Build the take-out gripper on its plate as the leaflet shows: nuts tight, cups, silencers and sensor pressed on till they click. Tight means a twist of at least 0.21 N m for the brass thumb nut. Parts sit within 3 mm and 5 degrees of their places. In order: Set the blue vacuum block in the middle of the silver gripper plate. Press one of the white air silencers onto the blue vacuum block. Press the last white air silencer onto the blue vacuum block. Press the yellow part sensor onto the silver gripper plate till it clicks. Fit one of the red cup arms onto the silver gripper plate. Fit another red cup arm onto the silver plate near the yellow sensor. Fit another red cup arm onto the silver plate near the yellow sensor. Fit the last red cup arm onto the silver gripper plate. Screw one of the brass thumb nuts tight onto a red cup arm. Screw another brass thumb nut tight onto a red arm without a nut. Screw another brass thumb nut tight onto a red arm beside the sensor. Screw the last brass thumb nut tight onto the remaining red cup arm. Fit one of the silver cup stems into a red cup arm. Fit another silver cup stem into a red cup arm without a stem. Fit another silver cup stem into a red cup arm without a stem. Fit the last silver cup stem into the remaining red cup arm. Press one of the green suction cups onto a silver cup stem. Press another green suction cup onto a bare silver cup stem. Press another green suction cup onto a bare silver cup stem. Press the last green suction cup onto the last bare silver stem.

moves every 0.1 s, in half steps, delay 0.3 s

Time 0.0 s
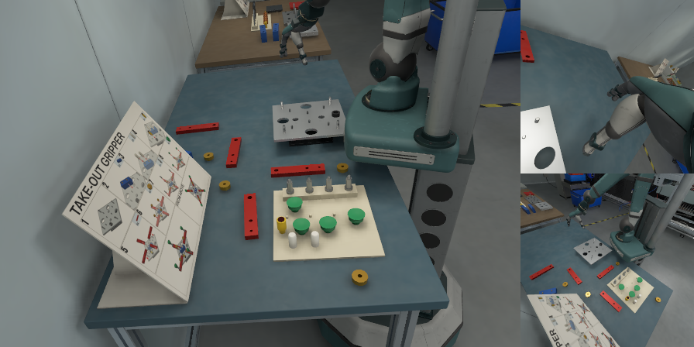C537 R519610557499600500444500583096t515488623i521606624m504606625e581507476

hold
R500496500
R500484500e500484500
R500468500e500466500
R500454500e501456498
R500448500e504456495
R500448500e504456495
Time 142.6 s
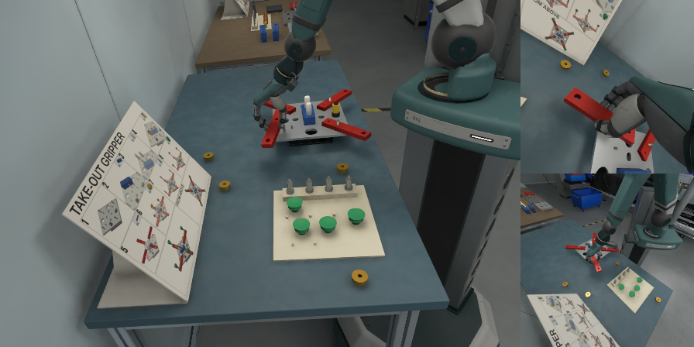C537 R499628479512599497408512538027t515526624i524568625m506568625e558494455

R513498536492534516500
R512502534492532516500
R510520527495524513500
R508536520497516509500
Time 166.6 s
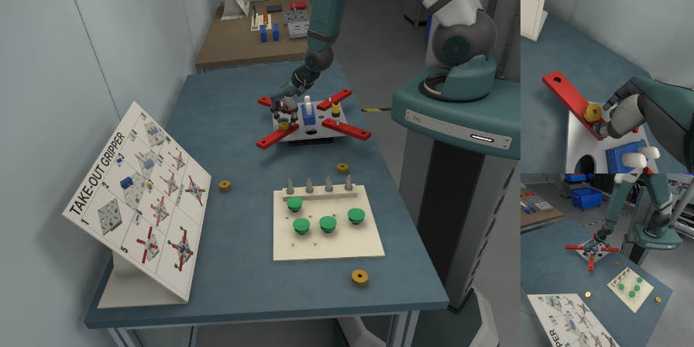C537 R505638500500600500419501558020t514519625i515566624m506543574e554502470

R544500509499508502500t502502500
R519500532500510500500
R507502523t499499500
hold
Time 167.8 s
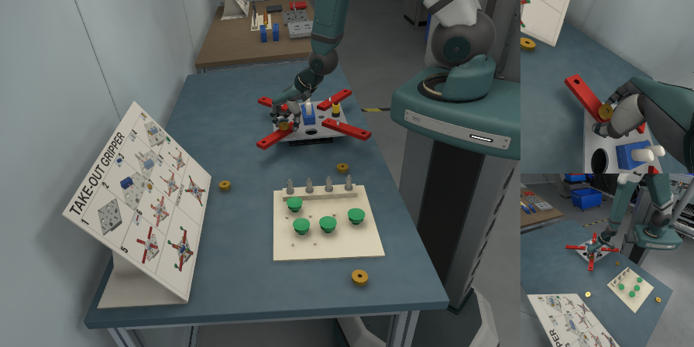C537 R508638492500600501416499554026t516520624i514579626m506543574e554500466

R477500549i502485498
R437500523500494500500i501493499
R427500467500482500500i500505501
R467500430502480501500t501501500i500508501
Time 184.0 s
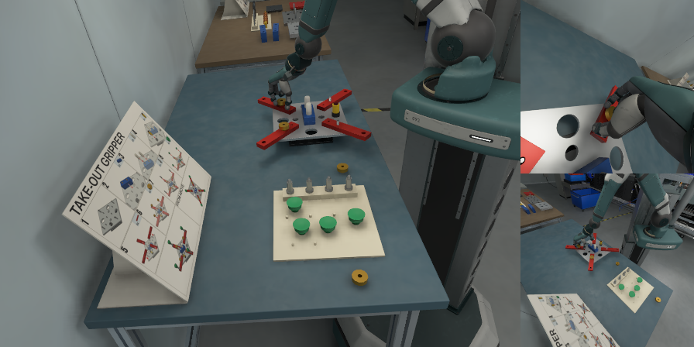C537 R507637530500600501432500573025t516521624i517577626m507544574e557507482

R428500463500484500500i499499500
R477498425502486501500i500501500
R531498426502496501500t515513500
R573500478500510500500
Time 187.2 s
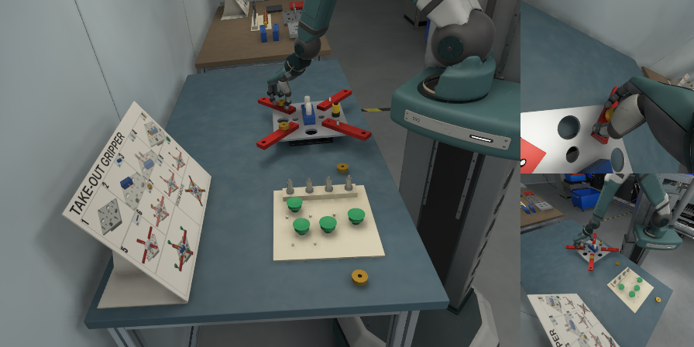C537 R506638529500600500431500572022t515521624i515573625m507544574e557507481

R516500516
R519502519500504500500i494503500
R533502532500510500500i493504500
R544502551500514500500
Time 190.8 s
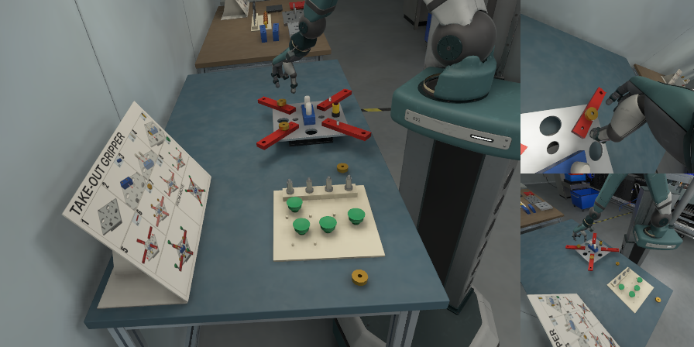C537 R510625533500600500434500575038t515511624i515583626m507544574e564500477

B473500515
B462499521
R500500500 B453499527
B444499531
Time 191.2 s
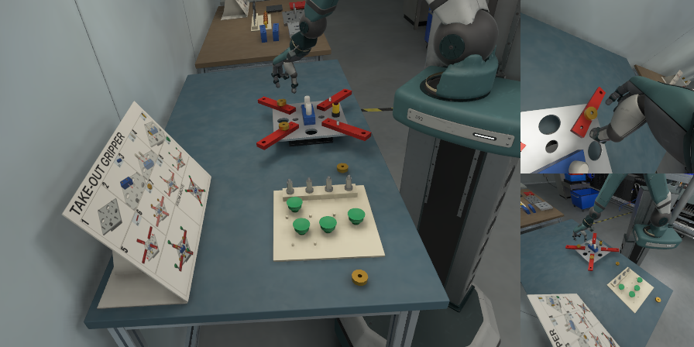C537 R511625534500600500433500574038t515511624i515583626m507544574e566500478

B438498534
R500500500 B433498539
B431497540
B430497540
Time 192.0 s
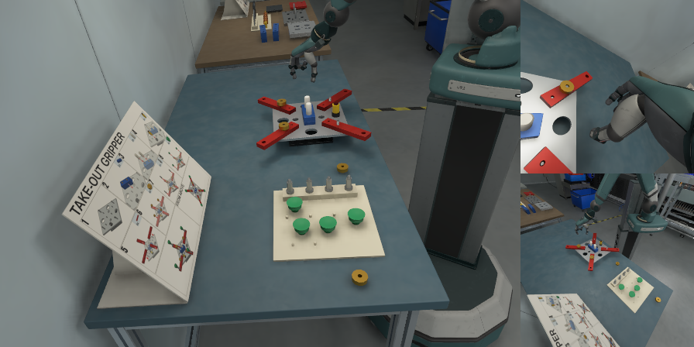C537 R527625551500600500419500559038t515511624i515583626m507544574e591500505

B457499524
B467499518
R498500499 B478500512
B490500506
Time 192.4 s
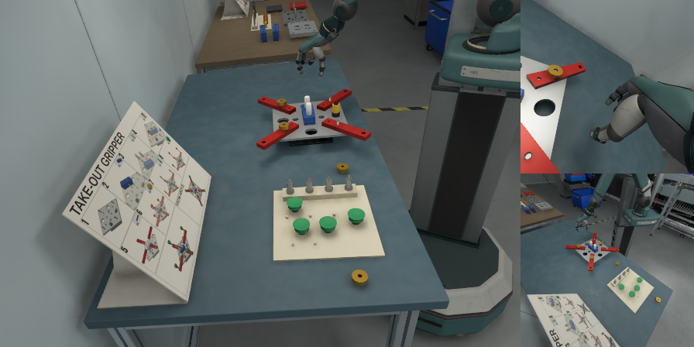C537 R534625560500600500414500551038t515511624i515583626m507544574e603500522

hold
hold
R508496458500492500500 B500500500
R518492417500484500500
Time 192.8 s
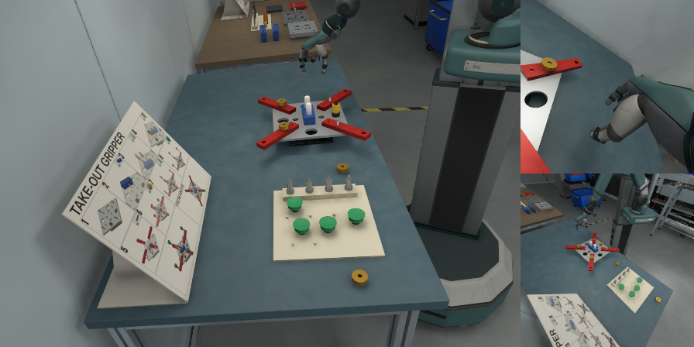C537 R536625564500600500413500549038t515511624i515583626m507544574e607500529

R520488393500480500500
R517488388500478500500
R512490386500476500500
R508490384498476499500
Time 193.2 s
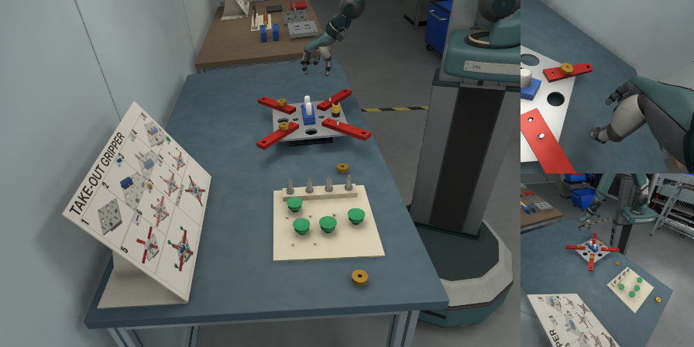C537 R539624554500600500410500543038t515511624i515583626m507544574e608497525

R513492382498474499500
R519496382498474499500
R515504381498472499500
R509514381498470499500
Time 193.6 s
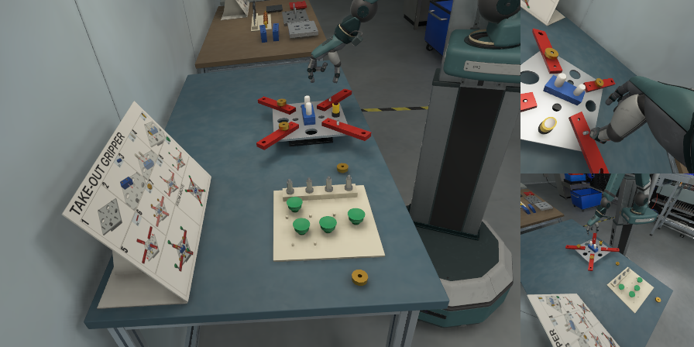C537 R542621531500600500404500527038t515511624i515583626m507544574e612493516

R499524379498470499500
R490532380498470499500
R489540382498472499500
R491542385497472501500
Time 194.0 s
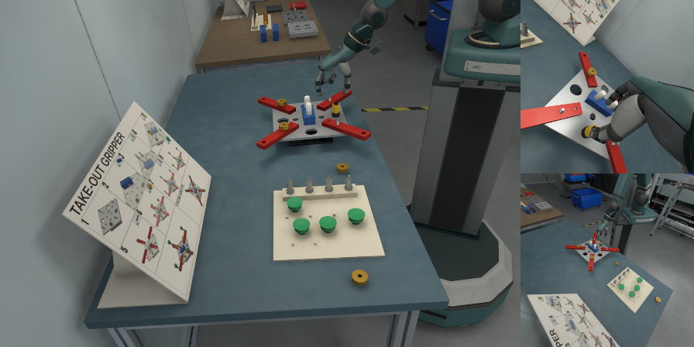C537 R545623508500600501400500506038t515511624i515583626m507544574e614491508

R495544384497472501500
R500544384499472502500
R505546386498472499500
R509550393498476499500
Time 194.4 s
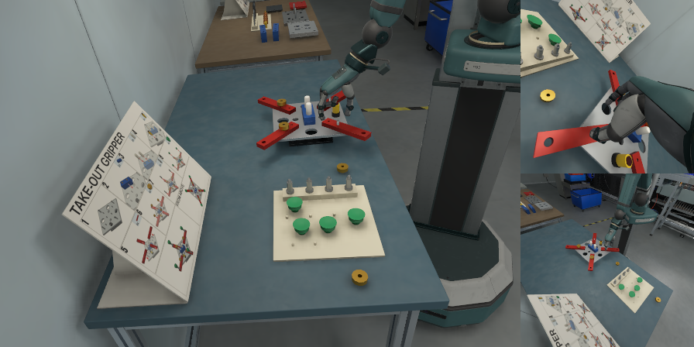C537 R543631485500600501401500486038t515511624i515583626m507544574e606496499

R509560423498482499500
R507566456
R505546480
R503518492
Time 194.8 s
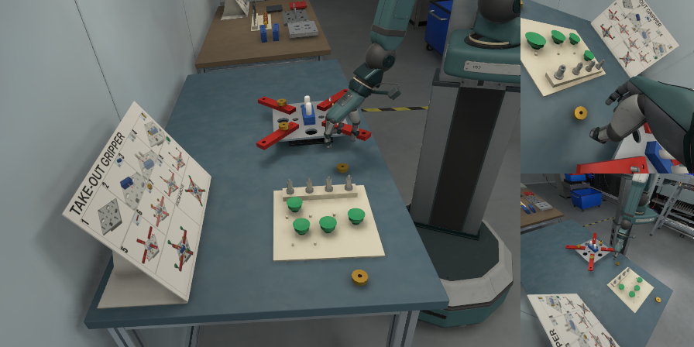C537 R544641464500600501405500468038t515511624i515583626m507544574e598503487

hold
hold
hold
R496518492500498500500t500506500i500496500
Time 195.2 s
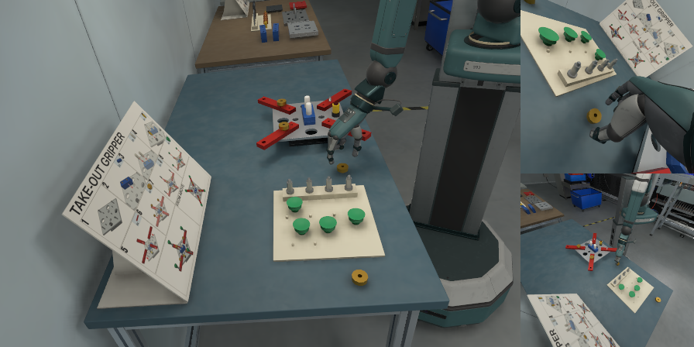C537 R545648461500600500406500466038t515511624i515583626m507544574e592511482

R494534487501496503500
R494540492i500496500
R499534497t500501500
R502520501t500505500i500494499m500500499
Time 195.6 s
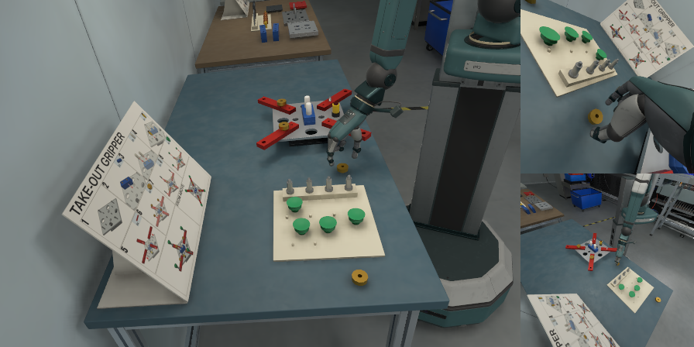C537 R544651460500600500406500465034t515513624i515581626m507544574e591512482

R501506498500500500500t500501500i500497499m499500500
Rt501507499i501493499m500500499
R500500500t500499500i500501500m500500501
hold
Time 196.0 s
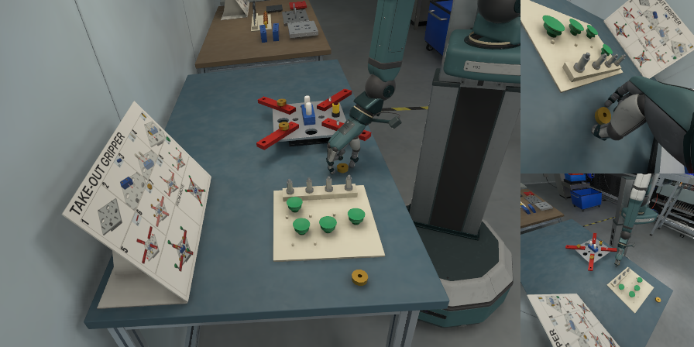C537 R544656459499600500407499464027t515518624i515576625m507544574e587518480

hold
Rt500504500i500497500
hold
hold
Rt500504500i500497500
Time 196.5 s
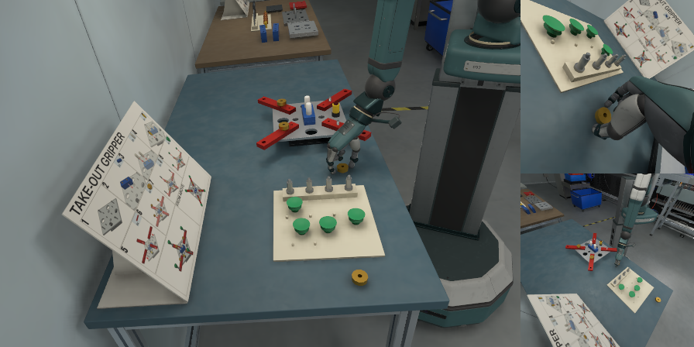C537 R544656459500600500407500464027t515518624i515576625m506544574e587518479

Ri500497500
Rt500503500
Rt500504500i500497500
hold
Rt500499500i500497500
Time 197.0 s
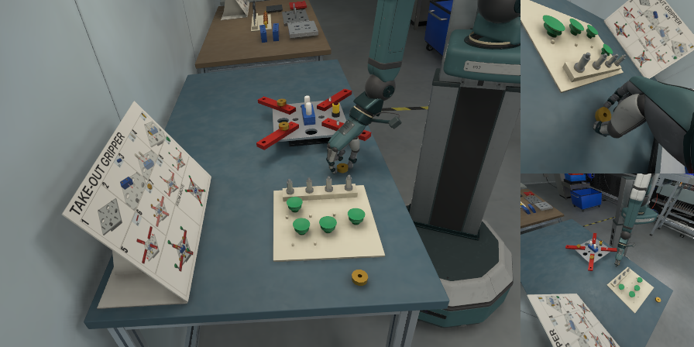C537 R544656459500600500407500464019t515524624i515571625m506544574e587518479

Rt500502500i500499500
Rt500507499i500494499m500500498
Rt501513497i501490498m500500497
Ri501489497m500500497
Rt501513497i502488497m500500497
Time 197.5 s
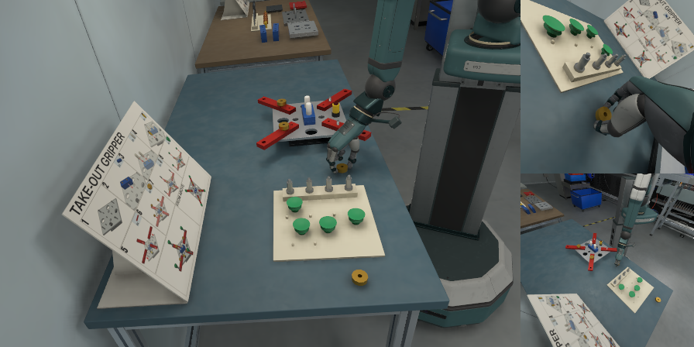C537 R544656459500600500407500464016t515525624i515569625m506544574e587518479

Rm500500497
Rm500500497
Ri501488497m500500497
R500484500
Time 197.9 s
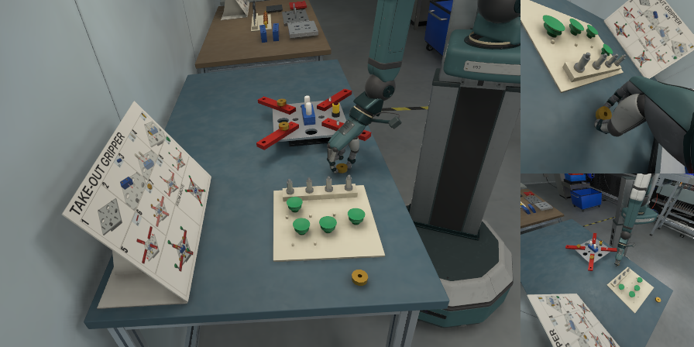C537 R544656459500600500407500464013t515527624i515568625m507544571e587518479

R500458500m500500497
R502434513500504500500
R504424533500508500500m500500497
R503424552500512500500
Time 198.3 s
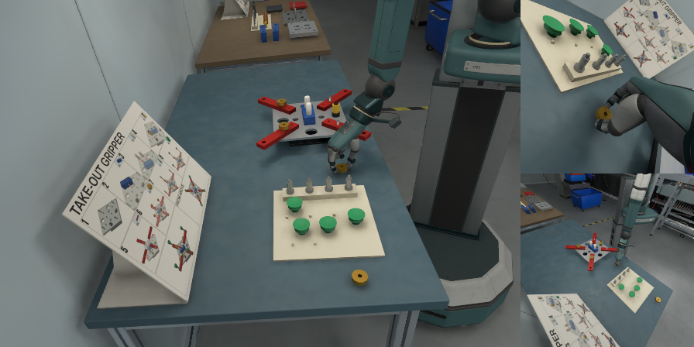C537 R544655459500600500407500464013t515527624i515568625m507544567e587517480

R503428565500514500500
R506438576502516501500m500501498
R507448585502518501500
R507462591500522500500
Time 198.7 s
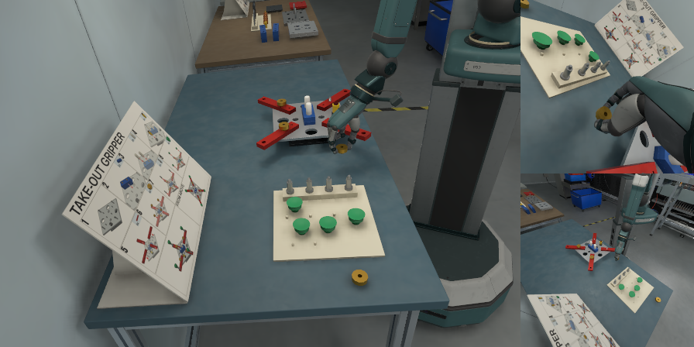C537 R544641465499600500405499469013t515527624i515568625m507544564e597505486

R507476597501524498500
R507498585503520499500
R503526558502512501500
R502534532502508501500
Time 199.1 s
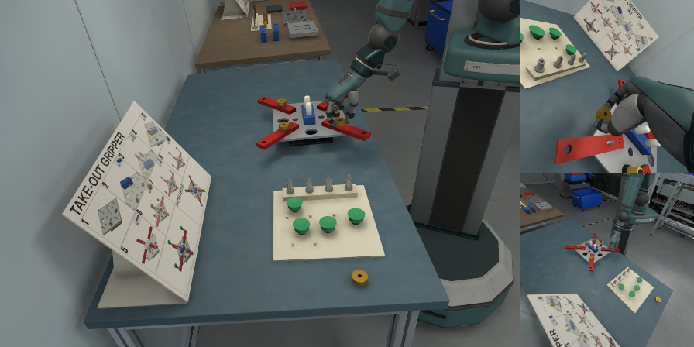C537 R546630481499600500402499482014t515527624i515568625m507545562e606496496

R499520515
hold
R501500503
hold
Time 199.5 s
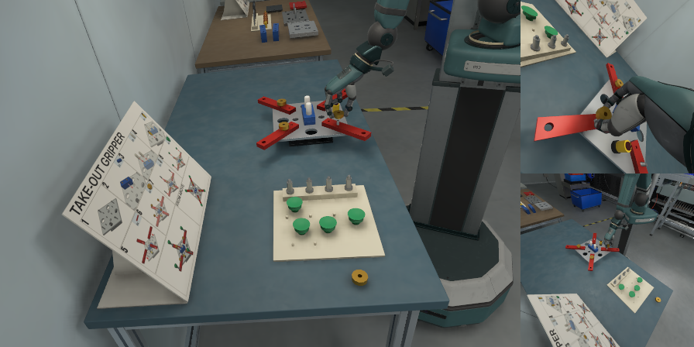C537 R547633493499600501400499492014t515527624i515568625m507545562e604497501

hold
hold
hold
R500502500
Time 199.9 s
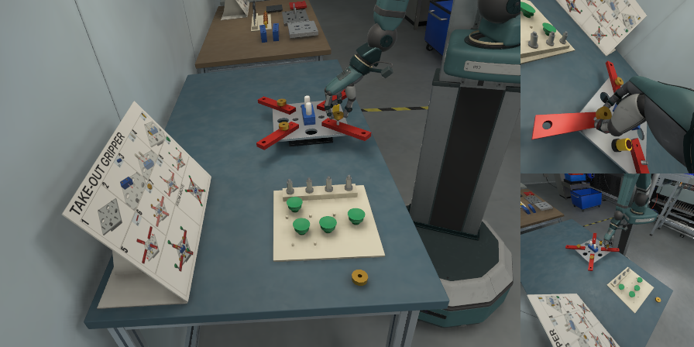C537 R547634494499600501400499493014t515527624i515568625m507545562e603497501

R500506500
R500510500500500500500
R500510500
R500510500
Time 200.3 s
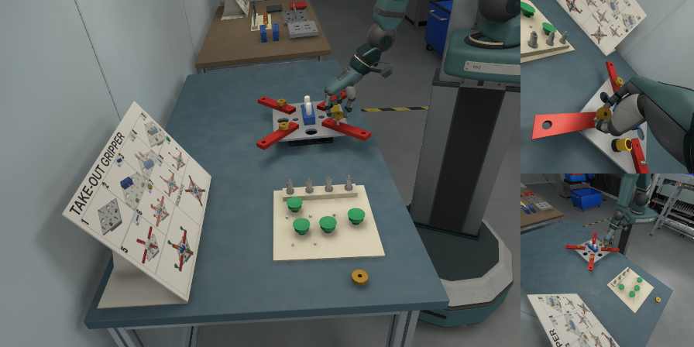C537 R547634494499600501400499493014t515527624i515568625m507545562e603498501

R500512500
R500512500
R500510500
R500508500
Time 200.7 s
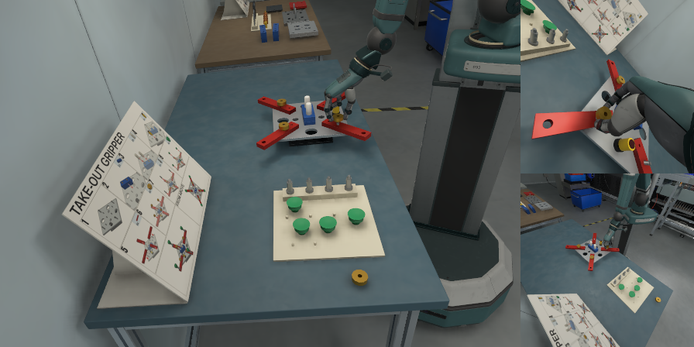C537 R547636494499600501400499493014t515527624i515568625m507545562e601499501

hold
R500500500
hold
hold
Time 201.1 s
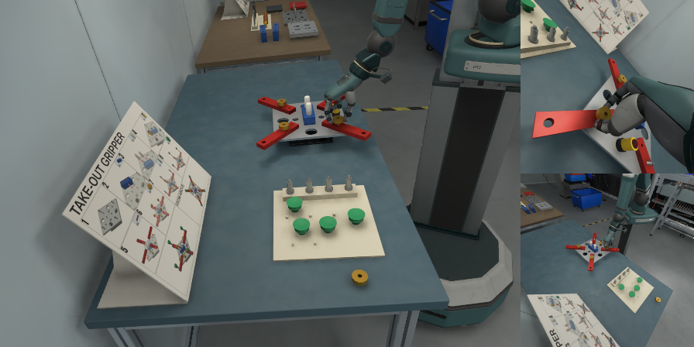C537 R547638494499600501400499493014t515527624i515567625m507545562e599500501

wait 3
R500500500t501509498i501492498
Rt500503500i500498500
R501500498t500499500i500501500
R503500503500502500500t500497500i500503500
R514502526498508499500t500495500i500504500
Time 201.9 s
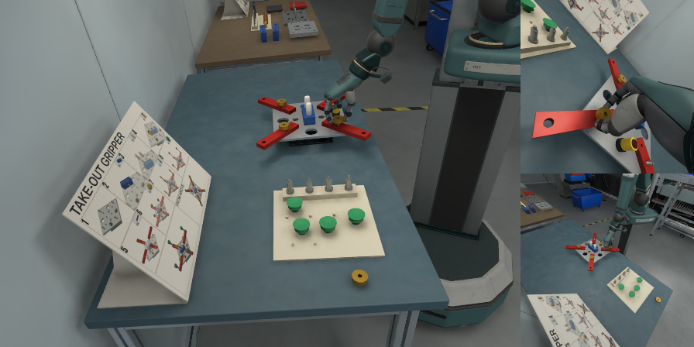C537 R547637494499600501400499493014t515527624i515568625m507545562e600500501

R521504545499516497500i500503500
R481502536
R439500507500502500500t500498500m500499502
R443500455500488500500m500499506
R487500420500480500500m500499509
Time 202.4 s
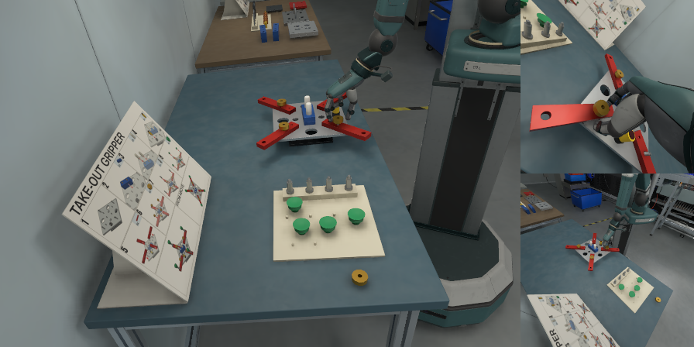C537 R549638499500600500400500499021t515523625i515573625m507545562e600500503

R546498433499484502500t509503500m500500506
R575498477t515513501m500500503
R562500542500512500500m500500502
R516500584498522499500t501502500m500500502
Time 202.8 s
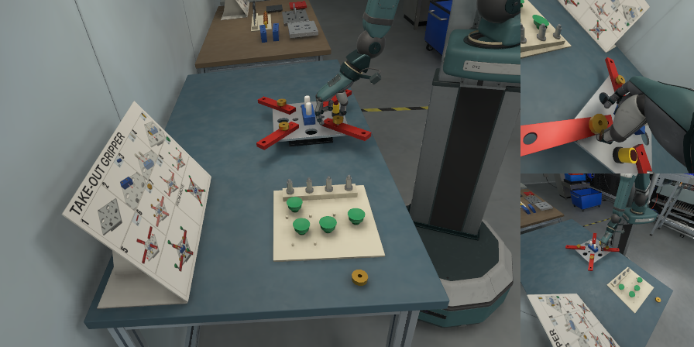C537 R542638493501600500400501493034t502509623i515573625m507543568e598502500

R458502568501518498500t499499500i499496500m500500502
R426500525501506498500i499487499
R438498460500490500500i500496500
R483500420500480500500m500500501
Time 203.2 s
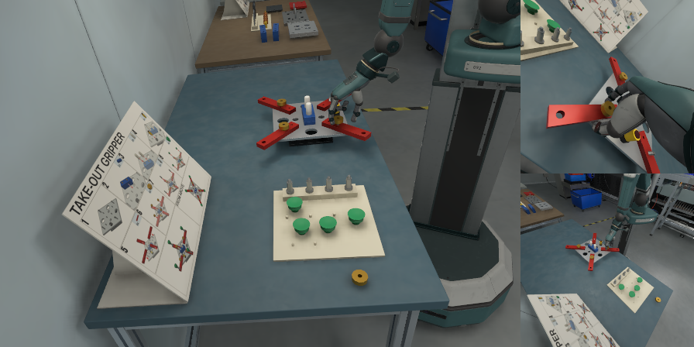C537 R551638496499600500400499497027t516522624i516584626m507543572e600500502

R543498436499482502500t508506500i499501500
R576498482499494502500t514515501i500501500
R561500544500512500500t505507500
R517500582498524499500t500501500
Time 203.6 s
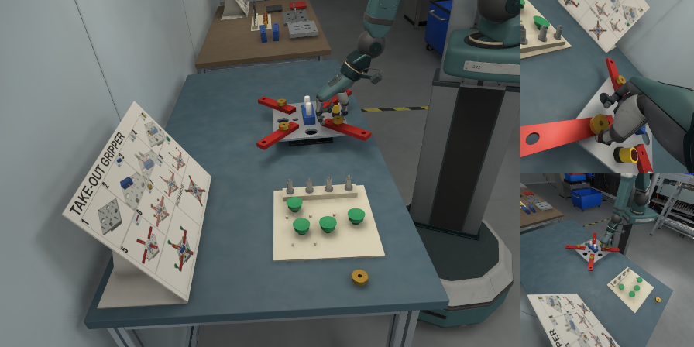C537 R542638492501600500400501493035t504508624i515572626m507543573e598502500

R458502566i498495499
R423500527501506498500i499487499
R437498462502490501500i499495500
R483500420502480501500i500499500
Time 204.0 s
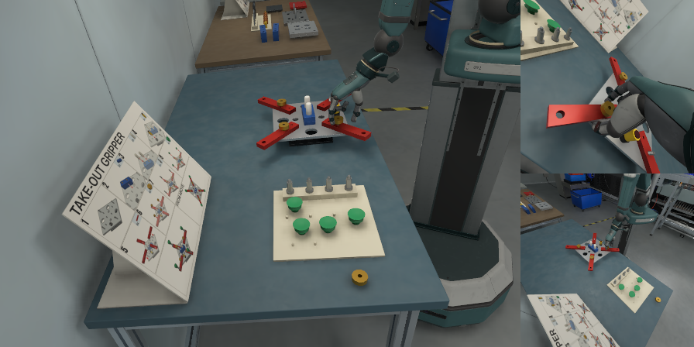C537 R551638496500600500400500497027t517522625i517584626m507543574e600499502

R543500436499482502500t509505500i500501500
R577498480499494502500t515514501i500501500
R564500543500512500500
R517500582498524499500t501502500
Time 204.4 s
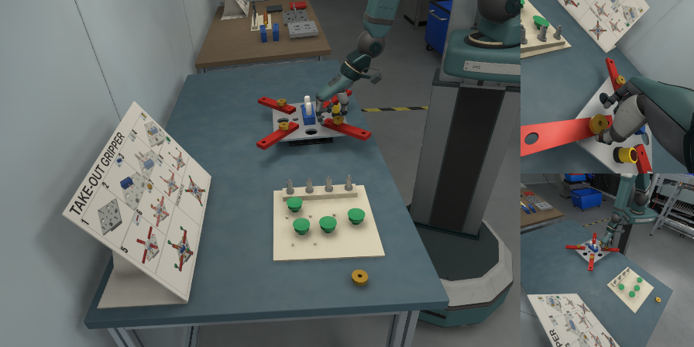C537 R542638493501600500400501493034t503508624i515572626m507543574e598502500

R458502568t498499500i498496499
R423502527i499487499
R437500462500490500500i500495499
R483500420502480501500i499499500
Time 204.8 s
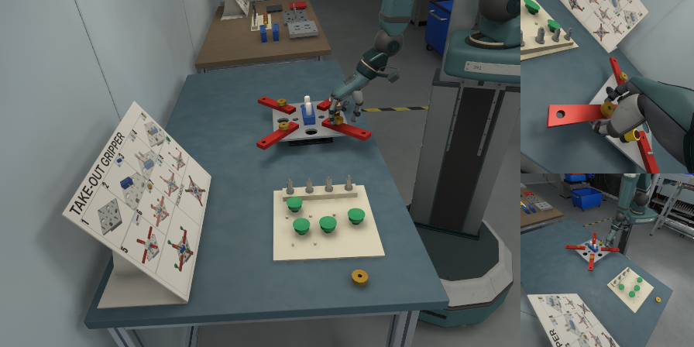C537 R551638496499600500400499497027t517522625i517584626m507543574e601499502

R543498436501482503500t508505500
R577498480499494502500t514514500
R564500543498512499500
R517500582498524499500t501502500
